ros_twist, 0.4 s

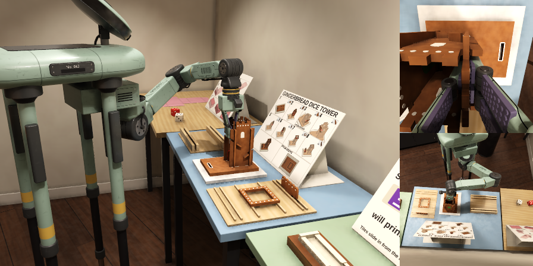R 525 -250 1011, -2 -9 -100, -93 37 -1, 6. Base. Camera -288 -1116 1418, 57 75 -32, 80 -61 1

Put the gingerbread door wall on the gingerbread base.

twist: {linear: {x: 0.000, y: 0.001, z: -0.004}, angular: {x: 0.00, y: 0.00, z: 0.00}}
gripper: {position: 0.000}
cmd_vel: {linear: {x: 0.000, y: 0.000}, angular: {z: 0.000}}
